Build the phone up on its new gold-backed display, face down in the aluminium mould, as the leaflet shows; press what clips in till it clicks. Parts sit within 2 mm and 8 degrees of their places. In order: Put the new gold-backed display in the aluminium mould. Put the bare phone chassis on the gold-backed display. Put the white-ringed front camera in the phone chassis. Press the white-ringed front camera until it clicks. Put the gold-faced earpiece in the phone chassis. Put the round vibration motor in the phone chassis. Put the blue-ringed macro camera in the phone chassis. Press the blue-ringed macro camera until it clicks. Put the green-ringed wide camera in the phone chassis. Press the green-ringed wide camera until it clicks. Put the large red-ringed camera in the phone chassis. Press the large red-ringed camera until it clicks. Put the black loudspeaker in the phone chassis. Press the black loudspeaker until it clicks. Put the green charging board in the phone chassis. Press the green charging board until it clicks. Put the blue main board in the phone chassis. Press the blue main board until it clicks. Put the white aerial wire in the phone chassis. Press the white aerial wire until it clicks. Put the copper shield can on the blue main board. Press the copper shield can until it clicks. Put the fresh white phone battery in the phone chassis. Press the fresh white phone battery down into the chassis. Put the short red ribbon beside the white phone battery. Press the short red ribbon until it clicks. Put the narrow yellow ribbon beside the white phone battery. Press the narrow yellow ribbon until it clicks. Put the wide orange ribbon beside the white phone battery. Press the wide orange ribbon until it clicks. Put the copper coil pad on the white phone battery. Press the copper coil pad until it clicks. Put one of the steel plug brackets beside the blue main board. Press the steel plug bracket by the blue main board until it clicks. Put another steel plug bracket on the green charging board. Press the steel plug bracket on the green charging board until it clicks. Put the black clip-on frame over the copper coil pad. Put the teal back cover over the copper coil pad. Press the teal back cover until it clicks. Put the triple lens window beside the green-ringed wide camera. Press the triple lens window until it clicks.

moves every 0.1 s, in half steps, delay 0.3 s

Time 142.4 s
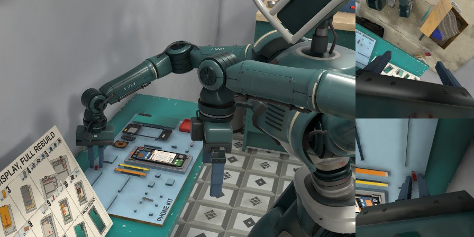C525 R447710602500600500400501490016e508631637 L523635472500600500508500400110e582575425

hold
hold
hold
R500500500500500500497
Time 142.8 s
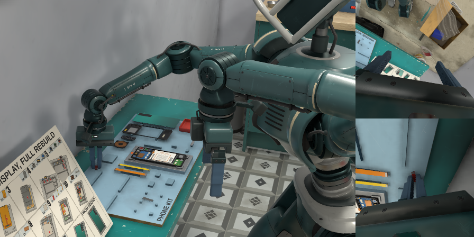C525 R447710602500600500400501490008e508631637 L523635472500600500508500400110e582575425

hold
hold
R500484500500502500500
R501470502501506502500
R507468503501516502500
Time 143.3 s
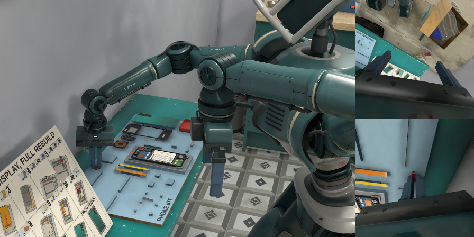C525 R447710602500600500400500490007e508631637 L523635472500600500508500400110e582575425

R514474503502526499500
R519476507502532499500
R525482510502534499500
R532488514502534499500
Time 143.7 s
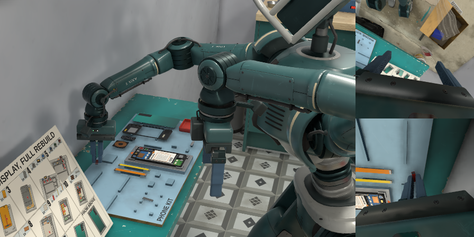C525 R448705602500600501400500499007e509628639 L523635472500600500508500400110e582575425

R533490512502534499500
R534492514502534499500
R534496514502534499500
R534498514502534499500
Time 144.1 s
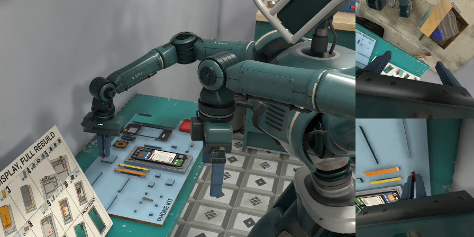C525 R455700605501600503404500528007e512625646 L523635472500600500508500400110e582575425

R533500512502534499500
R533500512502534499500
R534500514502534499500e519490524
R534500514499534498500
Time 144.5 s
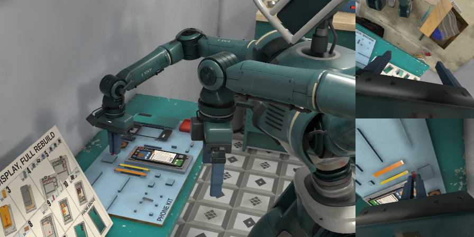C525 R462700608502600504413500550007e516624651 L523635472500600500508500400110e582575425

R533500512499534498500
R533500512502534499500
R534500514502534499500
R534500514501534497500
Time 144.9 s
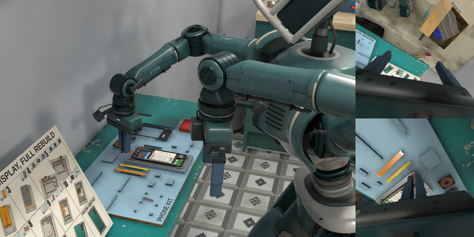C525 R469700611503600503429500571007e520623656 L523635472500600500508500400110e582575425

R534500514501534497500
R532502514501534497500
R531502512501534497500
R528502511501534497500
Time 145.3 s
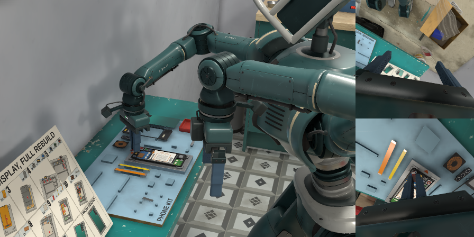C525 R477700614505600503451500587007e525623661 L523635472500600500508500400110e582575425

R525502510501534497500
R524504509501534497500
R522506510502534499500
R519506507502534499500
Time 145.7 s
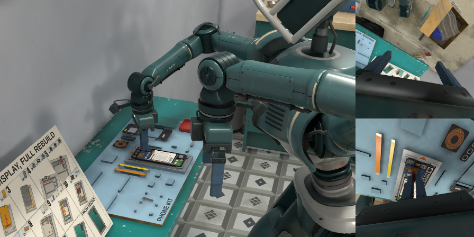C525 R483700616507600502475500597007e530623665 L523635472500600500508500400110e582575425

R516506507499534498500
R512508504499534498500
R509508504499532498500
R505508501499526498500e505496504
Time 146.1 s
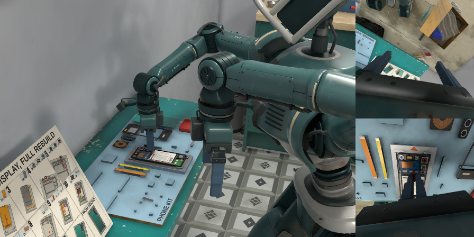C525 R488701618508600501502499600007e533624668 L523635472500600500508500400110e582575425

R503506501502520499500
R500502500500512500500
hold
R500500500500500500500
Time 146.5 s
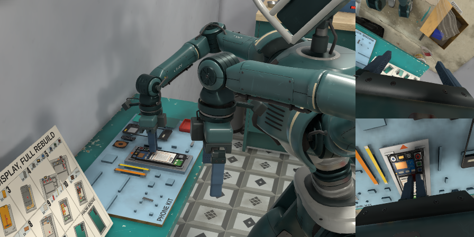C525 R490703619509600498524500597007e536624669 L523635472500600500508500400110e582575425

hold
R500502500
R500504500
R500506500500498500500
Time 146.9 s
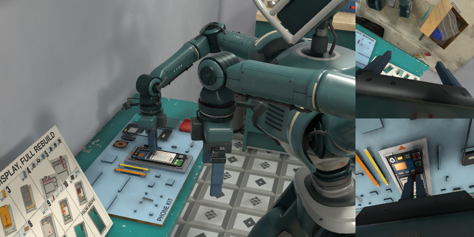C525 R490703619509600498528500596007e536624669 L523635472499600500508500400110e582576425

R500506500
R500506500
R500506500
R500504500500500500505
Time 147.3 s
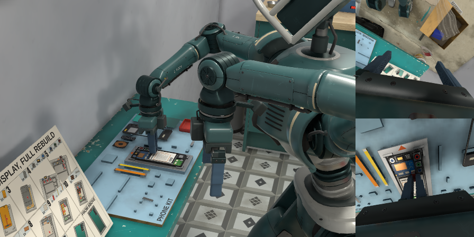C525 R490704619509600498527500596007e535624669 L523635472500600500508500400110e582576425

hold
hold
hold
hold
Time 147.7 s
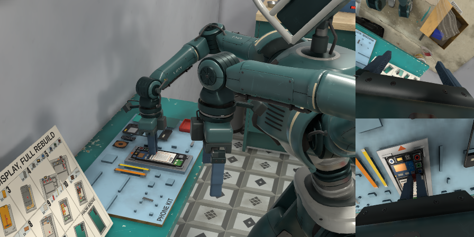C525 R490705619509600498527500596012e535624669 L523635472500600500508500400110e582576425

hold
R500496500
R500492500501500502500
R500496500502500511500
R498500501504500518500
R500500500
R499500498502500503500
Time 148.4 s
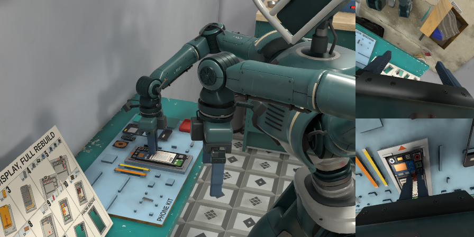C525 R490704619509600498527499596012e535624669 L523635472500600500508500400110e582576425

hold
R502500499500500500488
hold
hold
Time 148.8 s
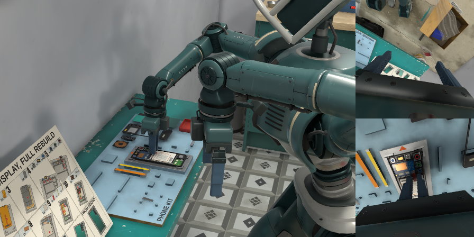C525 R490704619500600501527499596012e537624670 L523635472500600500508500400110e582576425

hold
hold
R500504500
R498506501
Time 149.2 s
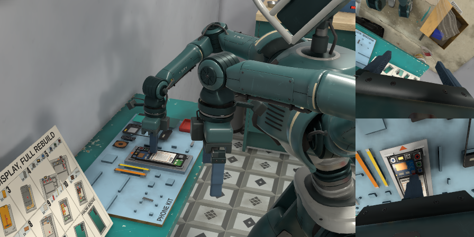C525 R490704619500600501527499596000e537624670 L523635472500600500508500400110e582576425

R500508500
R500510500
hold
hold
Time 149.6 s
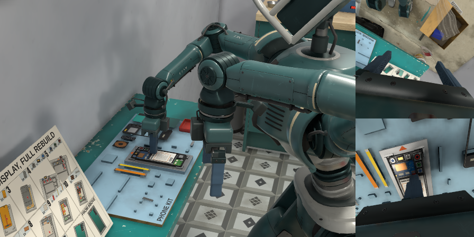C525 R490705619500600501527499596000e537624670 L523635472500600500508500400110e582576425

hold
R501496502
R501488502500492500516
R500488500500458500500
R500494500500420500500
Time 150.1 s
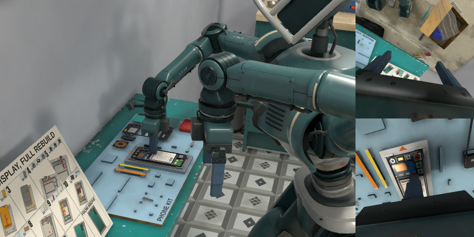C525 R490705619500600501527500596000e537624670 L523635472499600500508500400110e582576425

R500498500500404500500e496492498
R500500500500402500500
R499500498500400500500
R500500500500400500500
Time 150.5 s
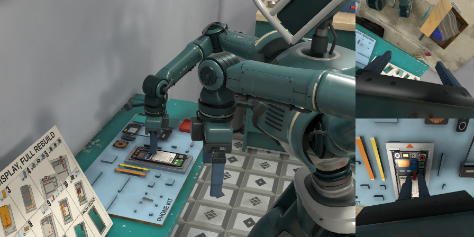C525 R490703619500600501495499600016e538624671 L523635472500600500508500400110e582576425

R500500500500400500500
R500500500500400500500e496494498
R500500500500400500500
R500500500500400500500
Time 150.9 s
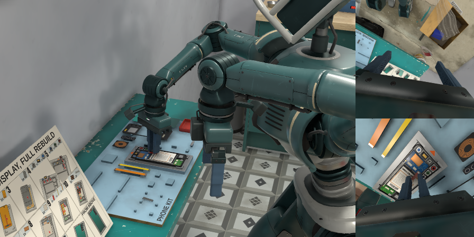C525 R490703619500600501427499569016e537623671 L523635472500600500508500400110e582575425

R501500502500400500500
R500500500500400500500
R500500500500400500500e497492499
R497500499500406500500
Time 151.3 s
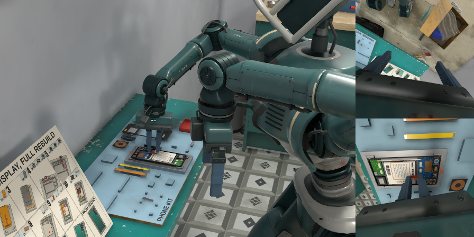C525 R490703619500600501400500499016e537622670 L523635472500600500508500400110e582575425

R488494488500428500500
R479490473502454499500
R464492452502466499500
R454496439500468500500
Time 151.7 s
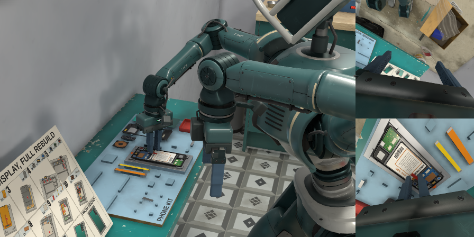C525 R489703618500600500433500426016e536621670 L523635472500600500508500400110e582576425

R454502439500468500500
R462506448500470500500
R474512464500474500500
R485516479498480501500
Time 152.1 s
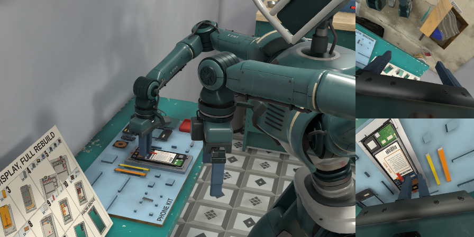C525 R482702609500600501453501412016e527621663 L523635472500600500508500400110e582575425

R492510491498490501500
hold
hold
hold
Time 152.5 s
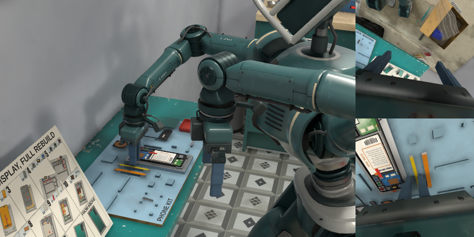C525 R476704601500600501472501404016e519623656 L523635472500600500508500400110e582575425

R502510499
R502518499
R502516499
R500510500
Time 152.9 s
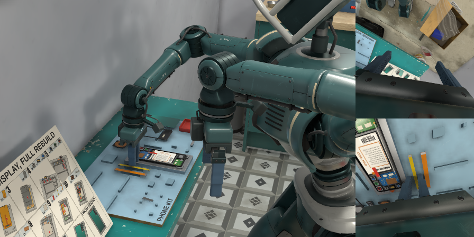C525 R475705600500600500473500404016e519623655 L523635472500600500508500400110e582575425

R500506500
hold
hold
R500500500500500500491
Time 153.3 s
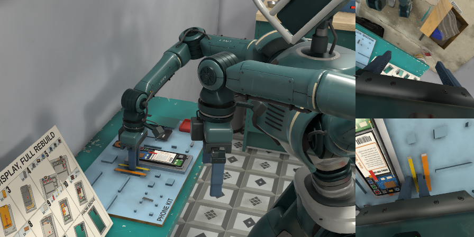C525 R476708600500600500473500404016e519625655 L523635472500600500508500400110e582576425

hold
hold
hold
hold
R500500500500500500497
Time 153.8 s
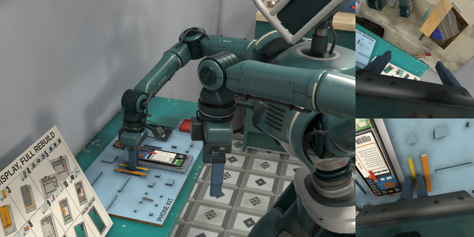C525 R476708600500600500473500404008e519625655 L523635472500600500508500400110e582576425

hold
hold
R504480502e503486505
R511462507e512476516
R541466524e535482538
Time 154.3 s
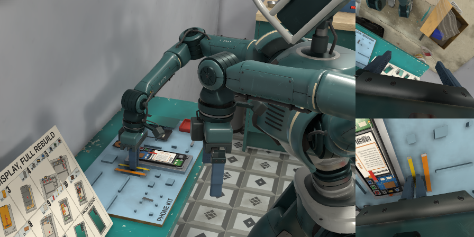C525 R476708600500600500473500404007e519625655 L523635472500600500508500400110e582576425

R571482543e558490556
R577496549e561492554
R568504543
R551508530
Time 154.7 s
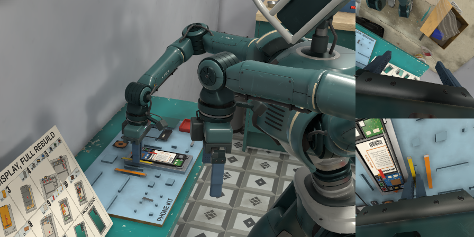C525 R480702603500600500473500404007e522621659 L523635472500600500508500400110e582575425

R533510520
R515508510
R504504502
hold
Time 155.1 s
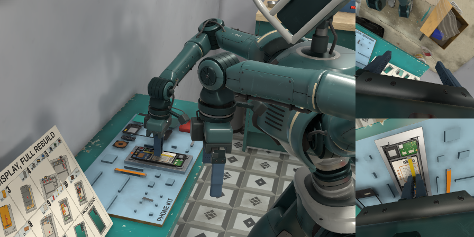C525 R495702612499600500473500404007e535621669 L523635472500600500508500400110e582575425

hold
R500502500
R499504498
R499506498
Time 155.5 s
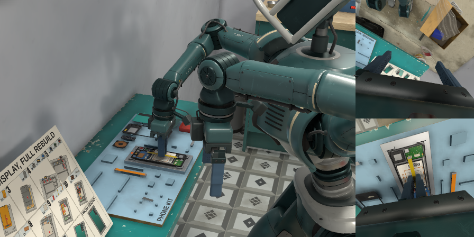C525 R497703613500600500473500404007e537621670 L523635472500600500508500400110e582575425

R500506500
R500506500
R500504500500500500505
hold
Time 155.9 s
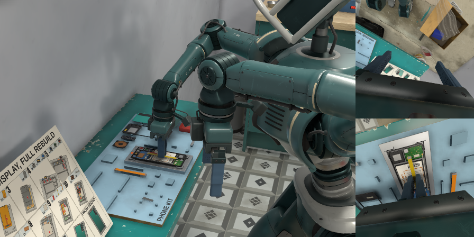C525 R497704613500600500473500404007e536621670 L523635472500600500508500400110e582575425

hold
hold
hold
hold
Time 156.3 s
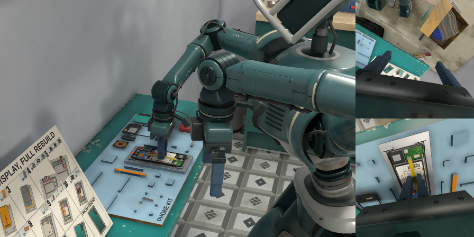C525 R497705613500600500473500404012e536622670 L523635472500600500508500400110e582575425

R498496501
R498494501
R500496500
hold
R500500500500500500488
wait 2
